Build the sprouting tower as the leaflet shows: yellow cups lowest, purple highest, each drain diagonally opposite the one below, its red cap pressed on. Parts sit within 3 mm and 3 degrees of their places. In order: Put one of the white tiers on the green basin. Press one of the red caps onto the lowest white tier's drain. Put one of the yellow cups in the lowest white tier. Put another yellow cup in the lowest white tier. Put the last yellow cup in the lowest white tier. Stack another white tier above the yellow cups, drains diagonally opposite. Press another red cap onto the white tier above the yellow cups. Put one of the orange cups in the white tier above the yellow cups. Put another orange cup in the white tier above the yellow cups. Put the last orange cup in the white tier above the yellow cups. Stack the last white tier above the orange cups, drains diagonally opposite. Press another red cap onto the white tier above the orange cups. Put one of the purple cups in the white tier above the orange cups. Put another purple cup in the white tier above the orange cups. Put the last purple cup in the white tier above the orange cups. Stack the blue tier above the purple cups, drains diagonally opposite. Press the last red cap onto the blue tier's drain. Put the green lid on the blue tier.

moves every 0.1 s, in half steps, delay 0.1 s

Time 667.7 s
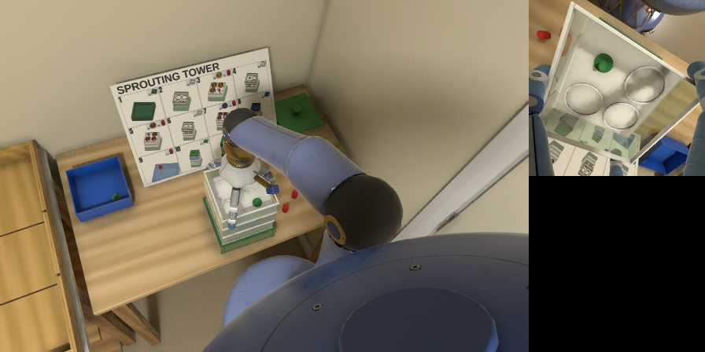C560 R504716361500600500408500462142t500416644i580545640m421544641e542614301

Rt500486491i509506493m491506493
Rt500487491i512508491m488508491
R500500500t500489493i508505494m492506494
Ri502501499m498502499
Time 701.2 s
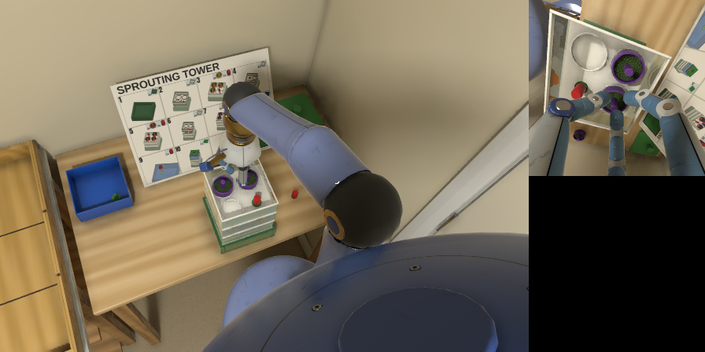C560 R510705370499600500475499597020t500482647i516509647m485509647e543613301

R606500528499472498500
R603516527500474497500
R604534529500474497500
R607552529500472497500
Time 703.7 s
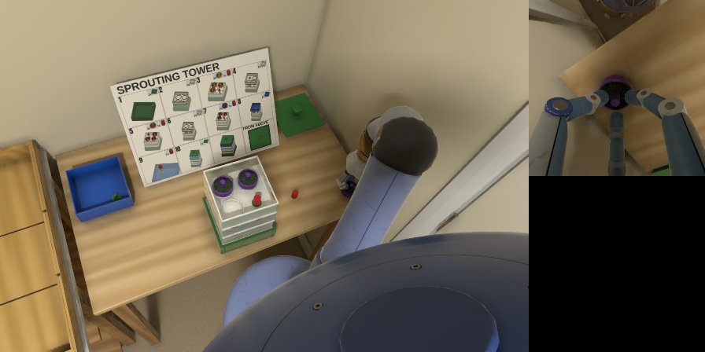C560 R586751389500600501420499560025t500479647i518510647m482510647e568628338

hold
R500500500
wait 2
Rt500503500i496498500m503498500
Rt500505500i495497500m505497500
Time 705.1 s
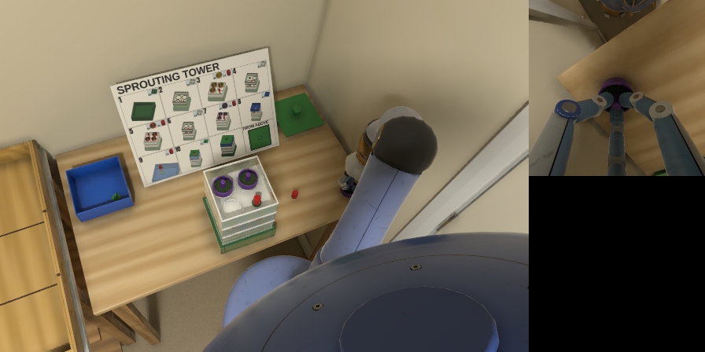C560 R586752389500600501420499560008t500487647i510505647m490505647e568628338

R488466494500496500500
R466444483500492500500
R440426471500486500500
R420418464497480500500t500507497m508496496
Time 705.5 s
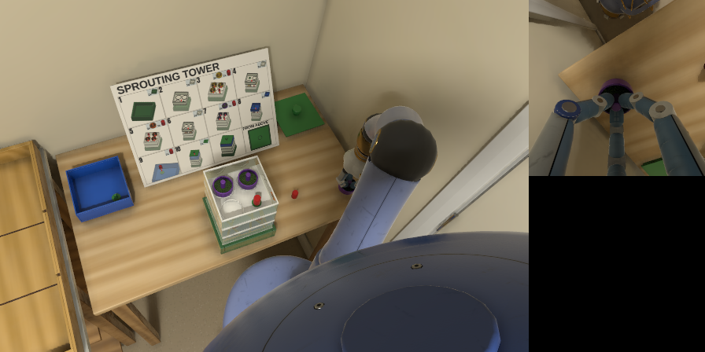C560 R579741386500600501417499555007t500487647i510506647m490505646e562622329

R409416459497476500500t500508496i489494494m509495495
R405416457498474501500t500509495i488493493m510494494
R405416457498474501500
R404416458498474501500t500509496i488492493m511494494
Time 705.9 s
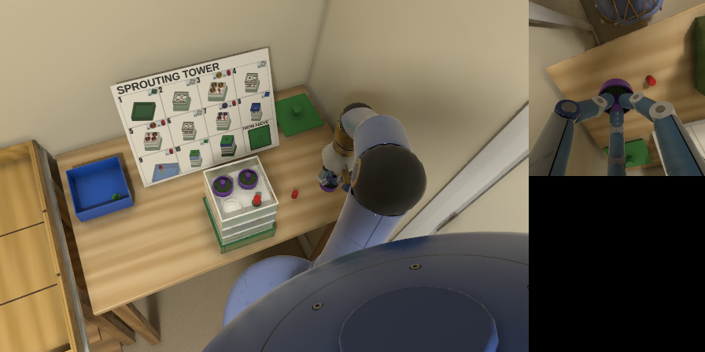C560 R562726379501600501409500542007t500488646i509506647m490505646e553616315

R401416458498474501500
R401418458497474502500
R401422458497476502500
R404438458497476502500
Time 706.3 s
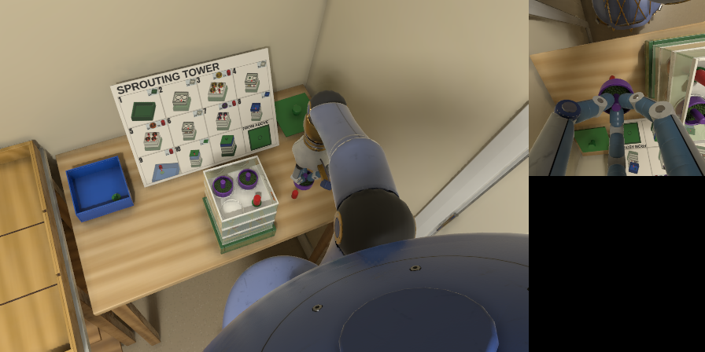C560 R539706369501600501403500522007t500488647i509506647m490505646e544613293

R404454458498474501500
R404476455498474501500
R404496455497474502500
R404514455497474502500e493502493
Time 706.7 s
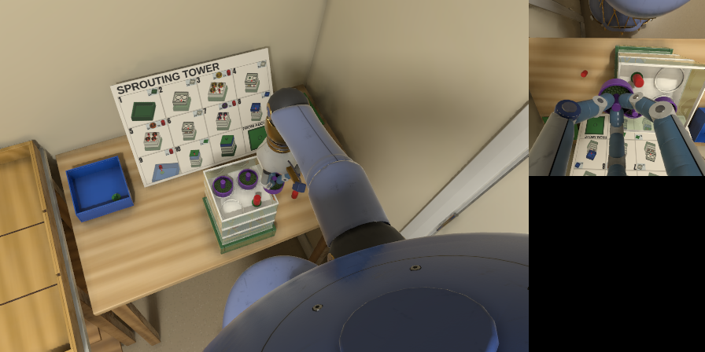C560 R521700361501600501400501507007t500488647i509505647m490505646e542614286

R408528457498476501500
R426538465500482503500
R445542475500486503500
R468536486500490503500
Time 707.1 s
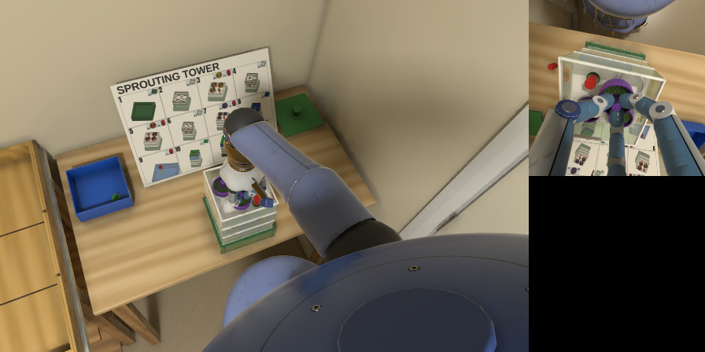C560 R503708353501600501401501490007t500488647i509505647m490505646e541614288

R483526493
R492514496498498501500
hold
hold
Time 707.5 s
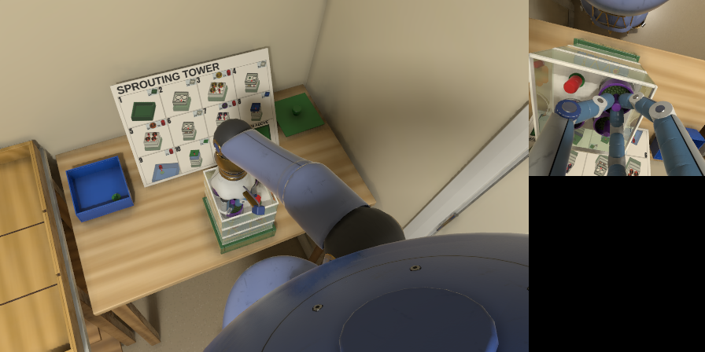C560 R501711351500600500401500488007t500488647i509505647m490505646e541613290

hold
R500504500
R500510500
R500514500
R500516500
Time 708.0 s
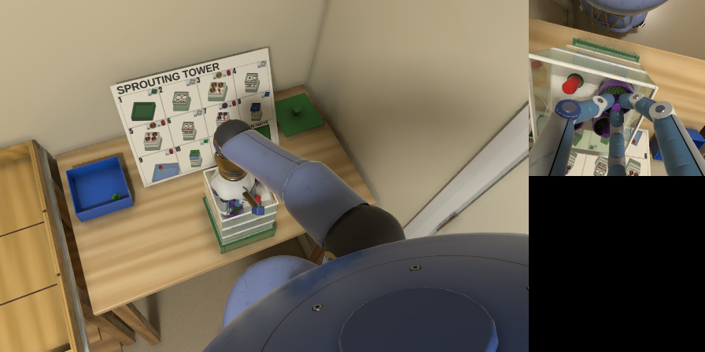C560 R501713351500600500401500488007t500488647i509505647m490505646e541613292

R500512500
R500508500
R500504500
hold
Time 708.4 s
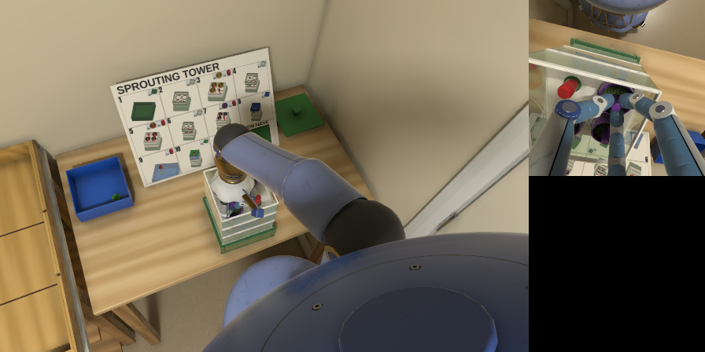C560 R500715351500600500401500488007t500488647i509505647m490505646e541613293

hold
Rt500505498i494496497m505497497
Rt500501500i499500500m501500500
Rt500499500i501500500m499500500
Rt500498500i501501500m499501500
Rt500498499i502501499m498501499
Rt500497500i502501500m498501500
Rt500496500i505503500m496503500
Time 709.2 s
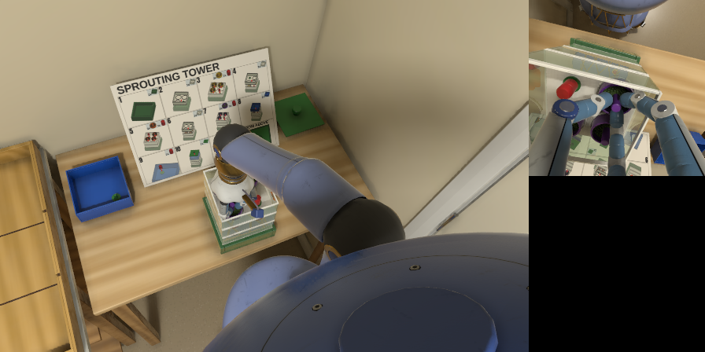C560 R500715351500600500401500488012t500485647i511507647m488507646e541613293

Rt500497500i504502500
Rt500499500
hold
R501496502
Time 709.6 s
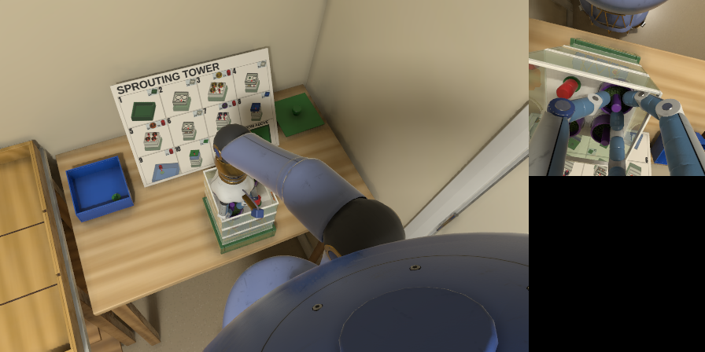C560 R500715352500600500401500488020t500482647i515509647m485509647e541613293

R501488502
R500476500
R500464500
R500462500
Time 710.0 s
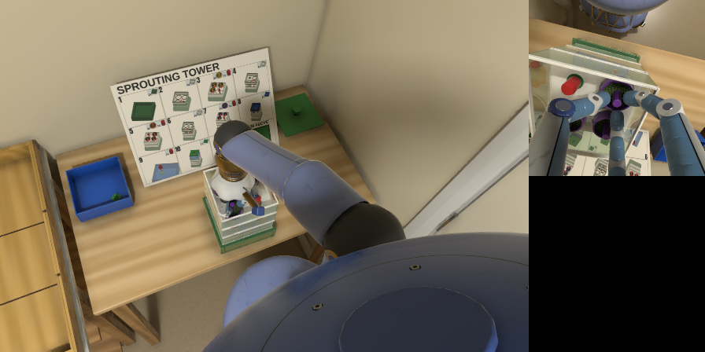C560 R501712352500600500401500488020t500482647i516509647m485509647e541613291

R500470500
R500480500
hold
hold
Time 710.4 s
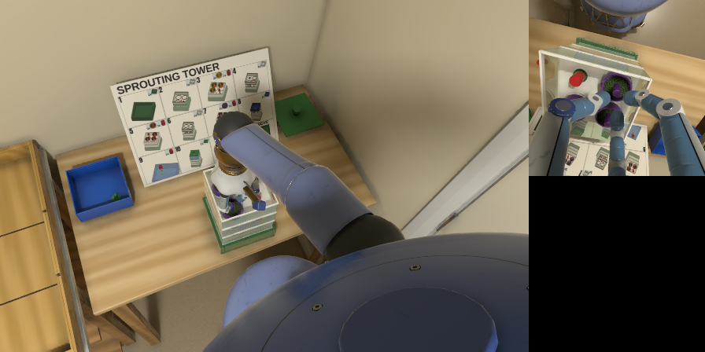C560 R501706352500600500401500488020t500482647i516509647m485509647e541614288

hold
hold
R488496504500492500500t500497500i502501500m498501500
R471496508500482500500t500492500i507504500m493504500
R446496514500468500500t500487500i512507500m488506500
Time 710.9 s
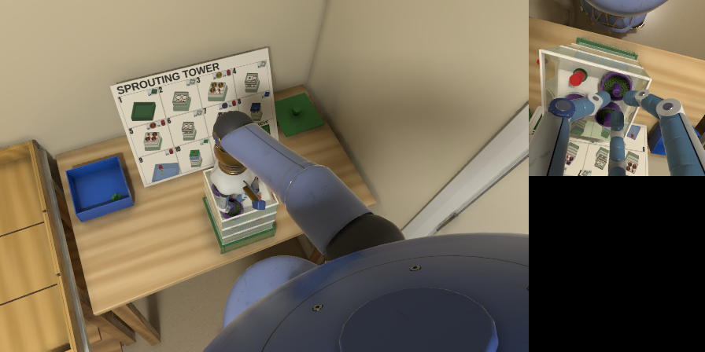C560 R500706352500600500401500486021t500482647i516509647m484509647e541614289

R423496520500454500500t500484500i515509500m485508500
R407498525501444502500t500482500i516509500m484509500
R403500525501442502500t500482500i516510500m484510500
R405506526501444502500t500482500i516510500m483510500
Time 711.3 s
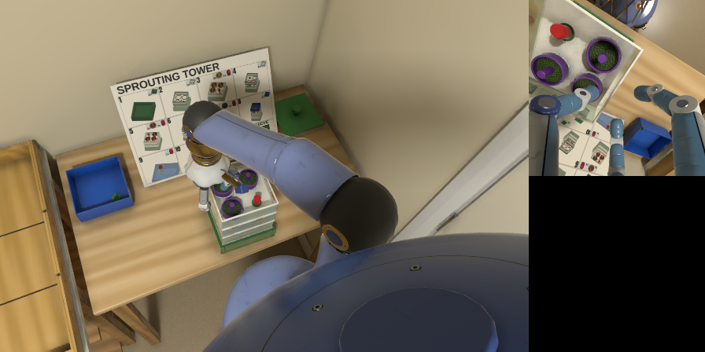C560 R485705356500600500410500456055t500464647i530517647m470517647e540614303

R407514525501444502500t500482500i517510500m483510500
R407530525501444502500t500482500i517509500m483509500
R404544527501442502500t500482500i517509500m484509500
R401552526500442503500t500482499i516509499m484509499
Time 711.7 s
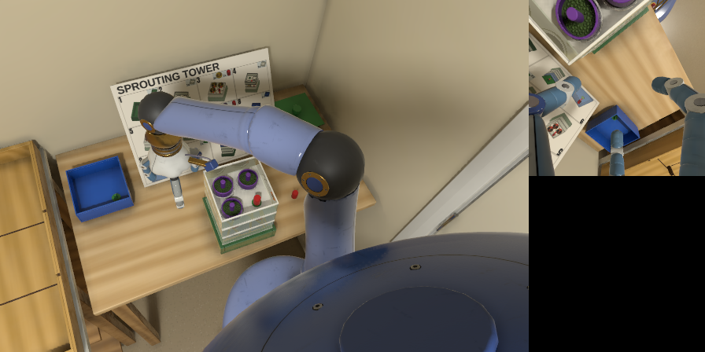C560 R465708361501600500435500424100t500441647i550529647m450529647e533620324

R401554526500442503500t500483499i516509499m484509499
R403556525501442502500t500486498i516509496m484509496
R401558526502440503500t500484494i515509493m484509493
R404558527502442503500t500484492i515509490m485509490
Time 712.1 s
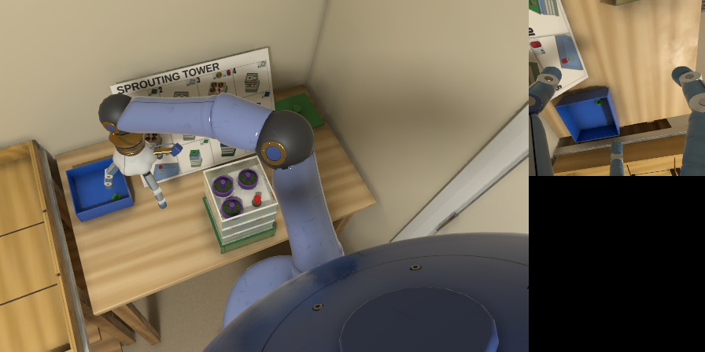C560 R445719367501600499473499404142t500419646i571540646m430540646e518634342

R407556525502444503500t500487491i512507491m488507491
R407556525502444503500t500490493
R410558525502446503500t500495496
R426554521501456502500
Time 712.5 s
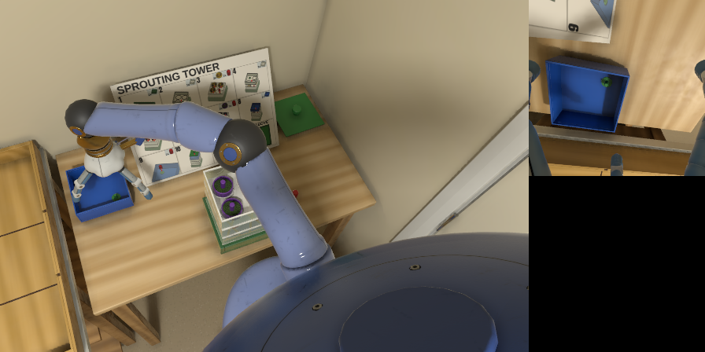C560 R423733373500600499519499402142t500401636i586549636m414549636e496659350

R444548515503466500500
R467536512504478502500
R483524507502490503500
R493510505502496503500
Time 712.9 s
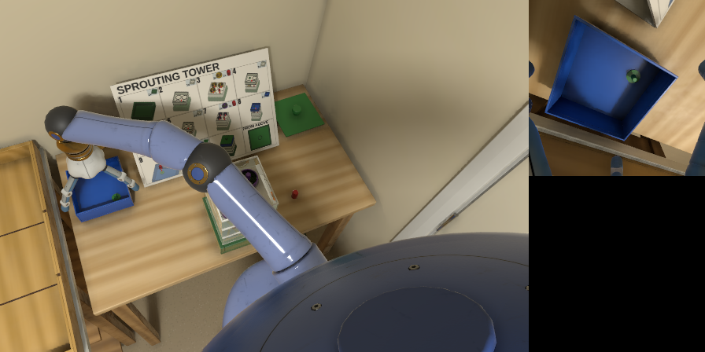C560 R412742376501600499540499408142t500400635i586550635m414550635e488671348

hold
hold
hold
hold
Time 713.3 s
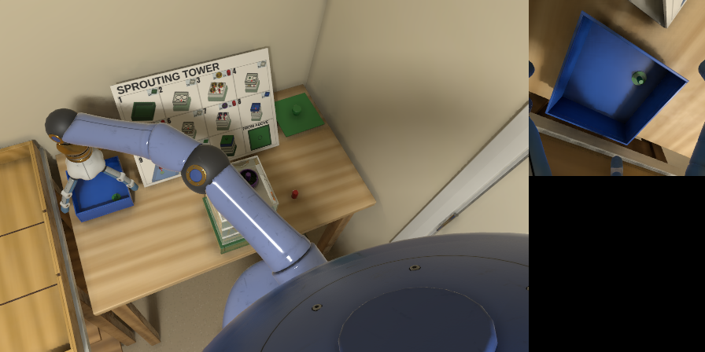C560 R412743376500600500541500409142t500400635i586550635m414550635e488671349

hold
R500498500
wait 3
R500510500
R500522500
R499532498
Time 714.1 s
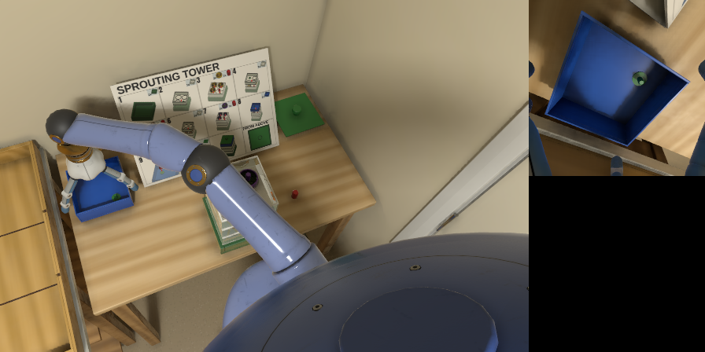C560 R412745377500600500541500409142t500400635i586550635m414550635e488672349

R499534498
R500528500
R500516500
R500506500
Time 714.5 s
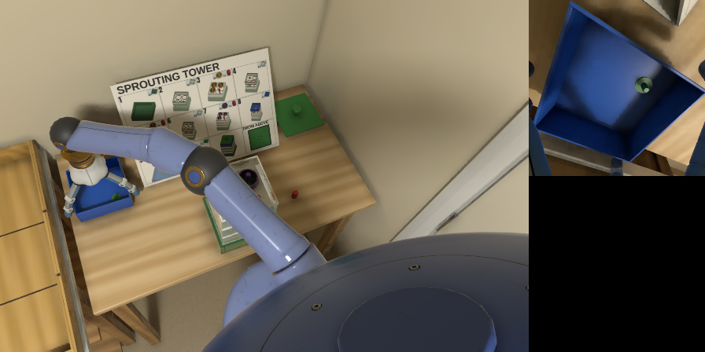C560 R412751376500600500541500409142t500400635i586550635m414550635e487674349

R500502500
hold
hold
Rt500504503i496498503m503499502
Rt500506505i494497505m505498504
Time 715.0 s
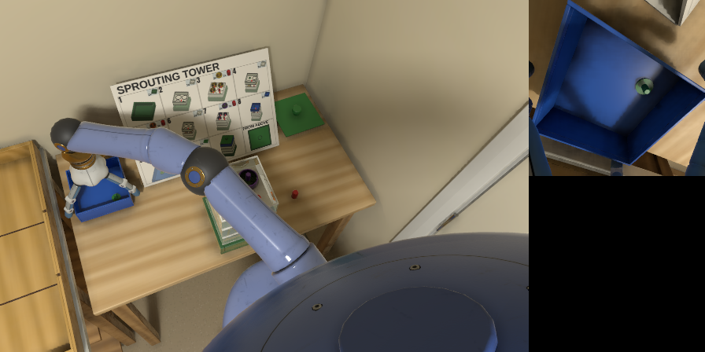C560 R412751376500600500541500409142t500400635i586550635m414550635e487674349

Rt500506505
Rt500506504i495497504m504498503
Rt500506504i495497504m504497504
Rt500506503i494497504m504497503
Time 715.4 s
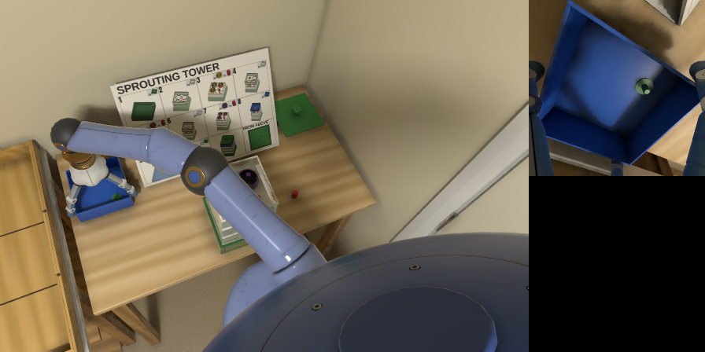C560 R412751376500600500541500409142t500408641i580546640m419547639e487674349

Ri499500500m501499501
Rt500504502m500500499
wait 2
Rt500502500i492495504m508496504
Rt500509503i483490508m516491508
Rt500515504i476486509m523487509
Ri478488508
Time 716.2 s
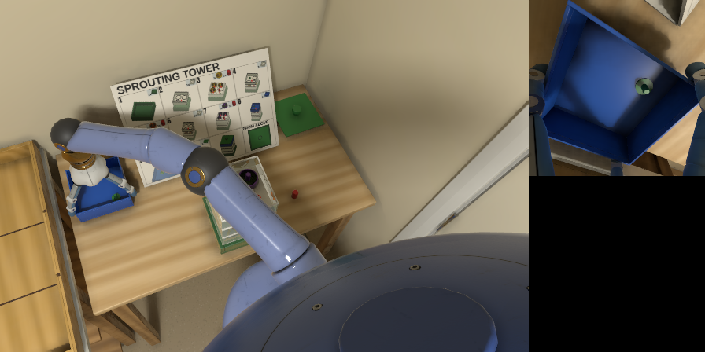C560 R412751376500600500541500409142t500417644i576542642m423543641e487674349

Rt500513504m520490508
Ri479491507
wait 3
R500490500
R502476499499502498500
R503450498500504500500
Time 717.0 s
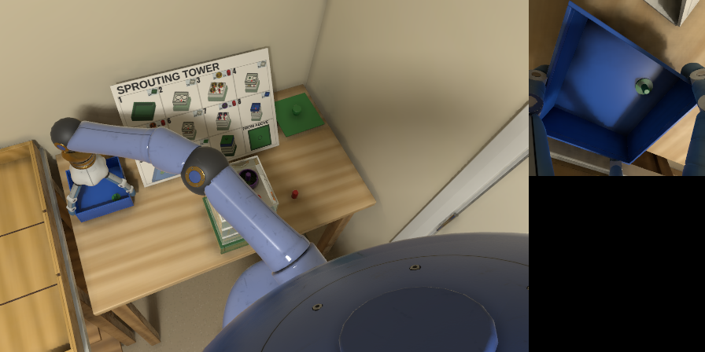C560 R412750377500600500541500409142t500417645i576542642m422543641e487673349

R506426498500506500500i480491507m521492508
R512398499500510500500
R514382500500514500500
R519378496500518500500
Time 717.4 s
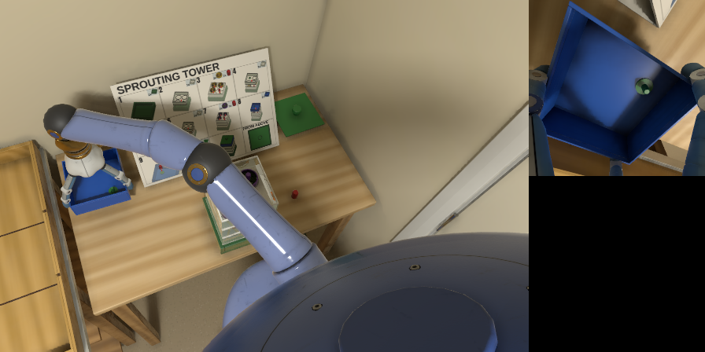C560 R413736376500600500537500407142t500417645i576543642m422543641e489667348

R524390495499522498500e515462490
R534418496499530498500
R544448496500542500500
R557466494500554500500
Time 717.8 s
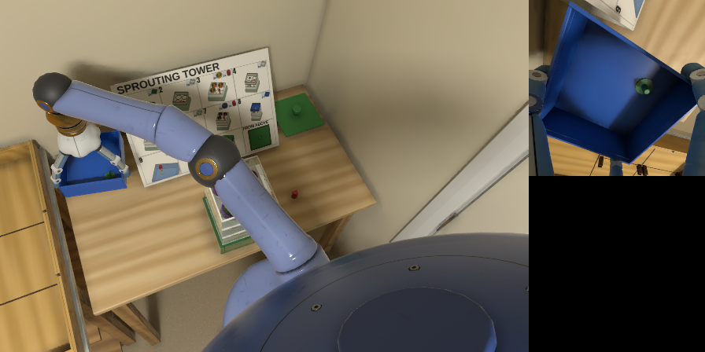C560 R418714375500600500521500402142t500417645i576543642m422543641e494657346

R566474492499564498500
R570476492499568498500
R573476492499570498500
R572476491497570500500
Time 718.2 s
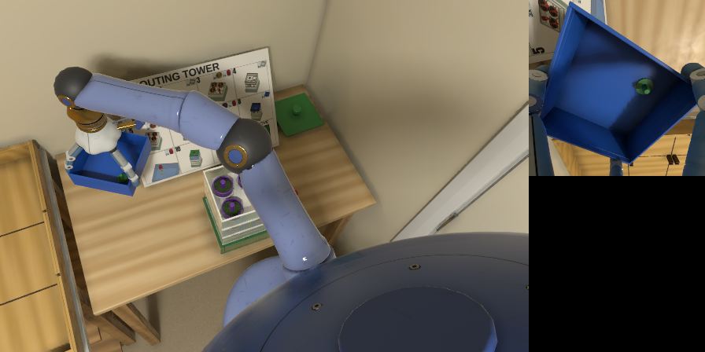C560 R432708374500600501470501404142t500417645i576542642m422543641e510640344

R572478491497568500500
R572476491499568498500
R572474491499570498500
R572476491500570500500
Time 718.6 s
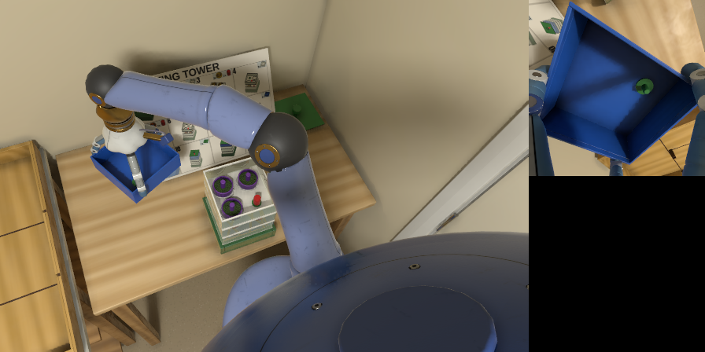C560 R445704372499600500433500426142t500417645i576542642m422543641e519631338

R570478492499568498500t500512504i479492507m520492507
R570478492499566498500
R567482491499564498500
R563488492499562498500
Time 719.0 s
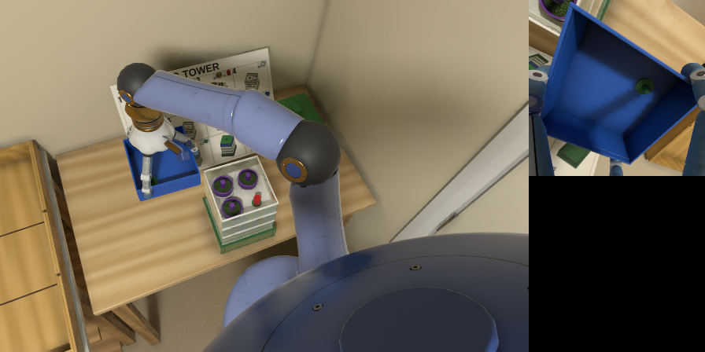C560 R460700370499600500405500468142t500418645i575543642m422543641e529622328

R561492493499560498500
R561494493499560498500
R563494492500560500500
R565496491500562500500
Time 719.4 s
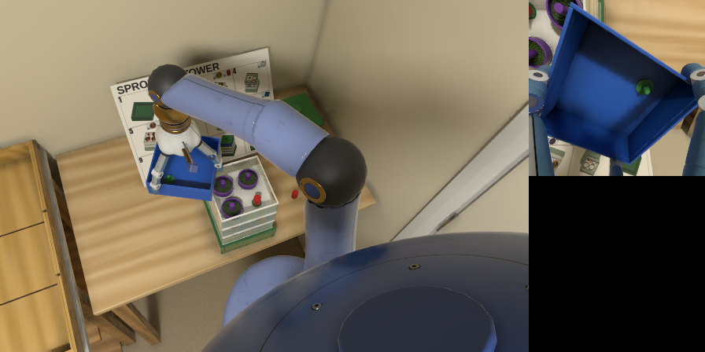C560 R475698368499600500402499519142t500418645i575543642m422543641e536616314

R567496491499562498500
R570496492499564498500
R569496493499566498500i479492507m520493507
R567496491499564498500
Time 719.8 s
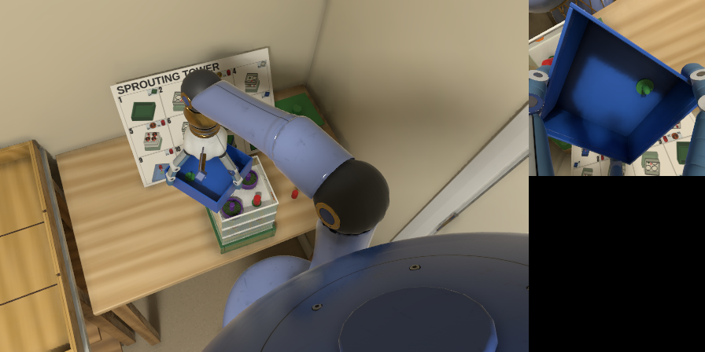C560 R490697366499600500421499562142t500418645i575543642m422543641e541614304

R563496492499560498500
R554500493499552498500
R541504495499540498500
R527508496500526500500
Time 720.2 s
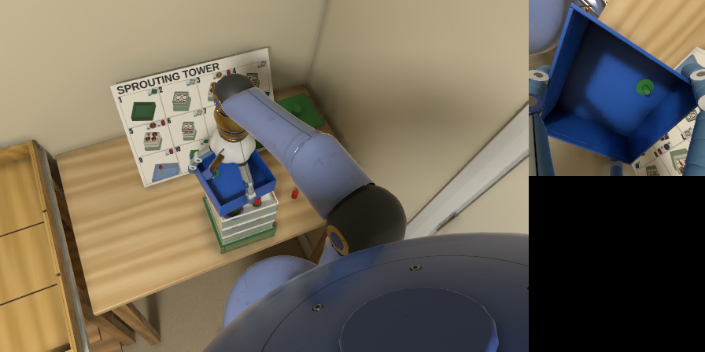C560 R501697364500600500450500587142t500418645i575543642m422544641e543613297

R515510497500514500500
R506506498500506497500
hold
Rt499512503m521494507
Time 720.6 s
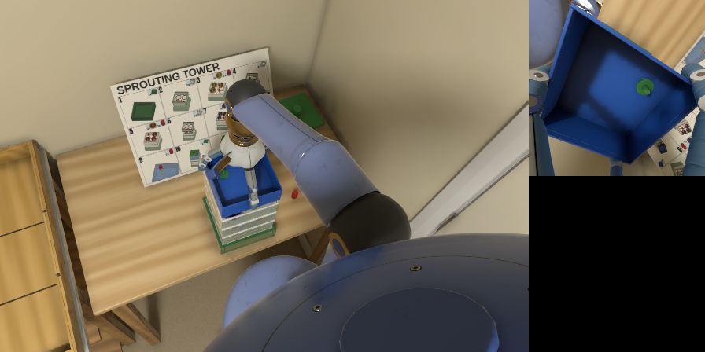C560 R505699364500600500462500593142t500418645i575543642m422544641e543613296

hold
R500500500
R500504500t499511503i478492507
R499510498500498500500
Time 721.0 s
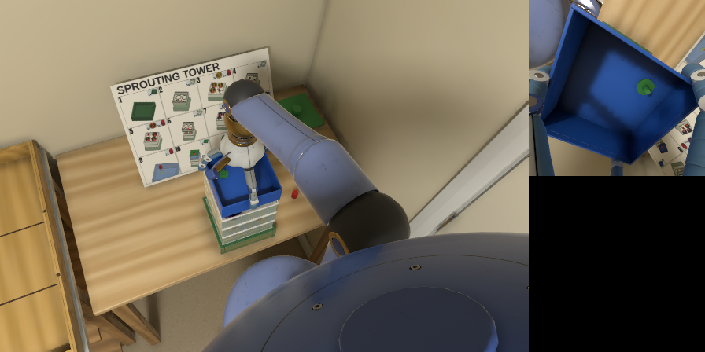C560 R505700364501600500462500593142t500419645i576543642m423544641e543613296

R499514498
R499514498
R500510500t499510503
R502508499
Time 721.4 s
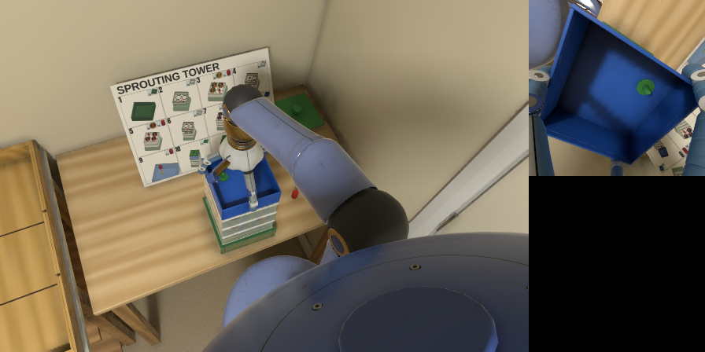C560 R505703364501600500461500592142t500419645i575544642m422544641e543613297

hold
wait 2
R502498499
R503498498
Rt499510503i477493507
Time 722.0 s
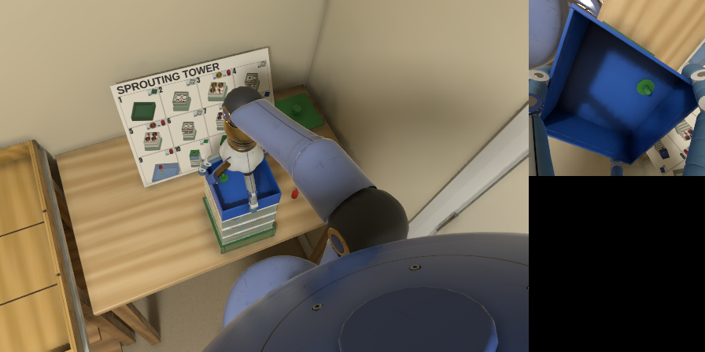C560 R505703363501600500461500592142t500419645i575544642m422544641e543613296

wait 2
Rt499510503
Rt499510503
Rt499509503m521494508
Rt499509503
Rt499509503
R500500500t499507502i483494506m516495506
Rt500502501i494498503m505498503
Rt500499500i501500500m499500500
Rt500499499i501500499m499501499
R500500500t500498499i501501499m500501499
Rt500498498i501501498m499501498
Rt500492495i505504496m495503496
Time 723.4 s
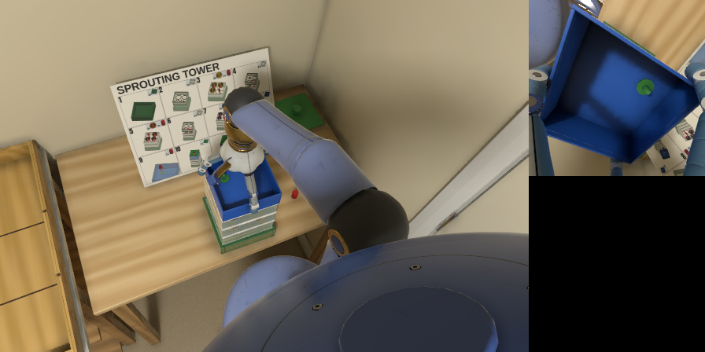C560 R505703363501600500461500592142t500417644i578545641m419546639e543613297

Rt500486491i511507492m489507492
Rt500487492i510505494m491506494
Rt500491495i505502497m496503497
R500498500t500496498i500499500m501499501
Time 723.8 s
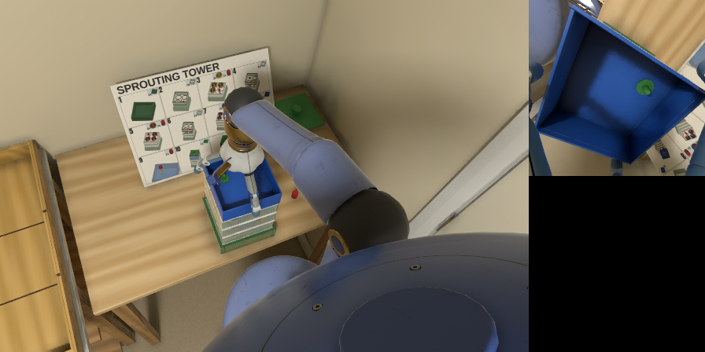C560 R505703363501600500461500592142t500403636i588551634m410552633e543613296

R500490500m504498502
R500482500t500499500
R500468500m502499501
R500458500
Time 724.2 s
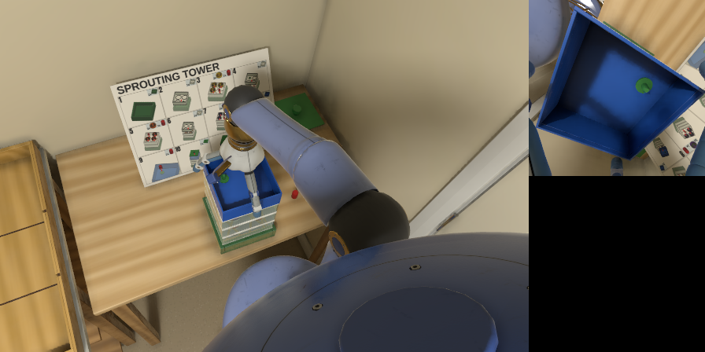C560 R505701363501600500461500592142t500400635i586550635m414550635e543613295

R500462500
R500472500
R500486500
hold
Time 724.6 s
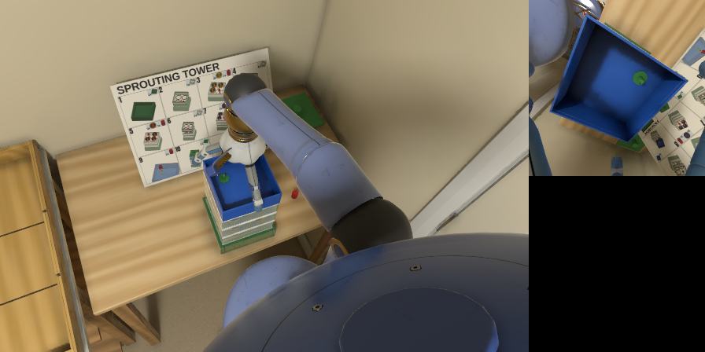C560 R505694363501600500461500592142t500400635i586550635m414550635e543613293

hold
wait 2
R509498506t500507505i495498504m505497504
R520496510t500512508i490495508m509494508
R540494521500504500500t500513509i490495508m509494508
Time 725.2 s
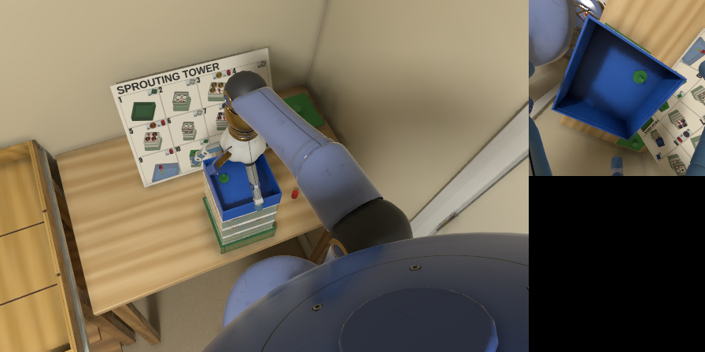C560 R506693364501600500461500592142t500403637i585549636m416549636e544613293

R555494529500506500500t500511507i490494507m509495507
R573492537500506500500t500509505i490494506m510494506
R585492543500506500500t500508502i491494504m511494504
R587494543500508500500t500507501i492495502m510495502
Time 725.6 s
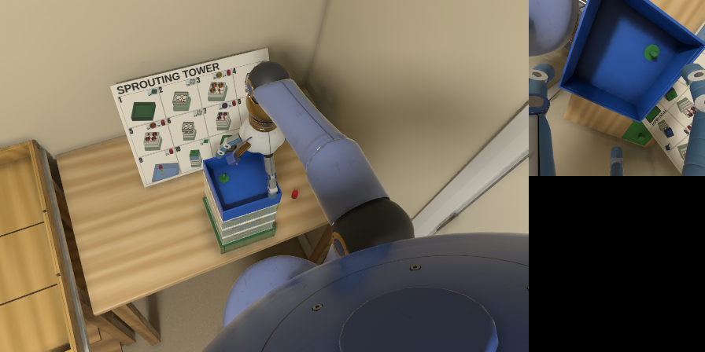C560 R519692370500600500465500594142t500417646i572542645m427542645e545613295

R585498543500508500500t500505500i491495501m509495501
R570518536t500504500i489494500m510494500
R557542528500504497500t500504500i489494500m511494500
R545568522500504497500t500509500i490494500m510494500
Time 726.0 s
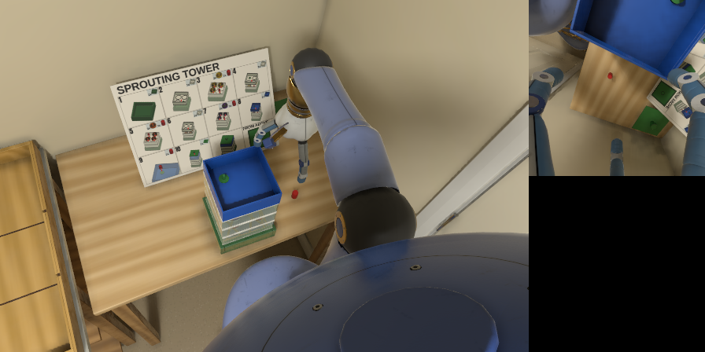C560 R535694378499600500469500595127t500425647i560535647m440535647e546613300

R537588518502504499500t500510500i490494500m511494500
R529598514t500509500i490494500m511494500
R525600511502502499500t500508500i490494500m511494500
R516594508t500508500i490494500m510494500
